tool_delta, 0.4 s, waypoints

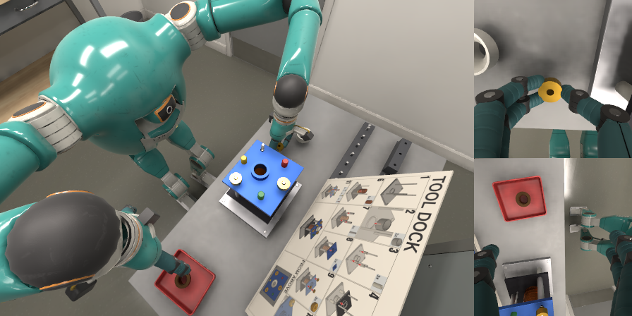R -174 408 50, -12 99 10, -78 -16 61, 126, tips 0 -75 146, 12 74 146, -12 74 147. L 96 593 350, 0 100 0, -61 0 -79, 16, tips 0 16 145, 12 -18 146, -12 -17 146. Base. Camera 634, -5 88 47, 100 6 0

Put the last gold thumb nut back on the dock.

R500500500t500501500i500500500m500500500 L500501399500500500485t500477489i500519492m500520492 B500500500
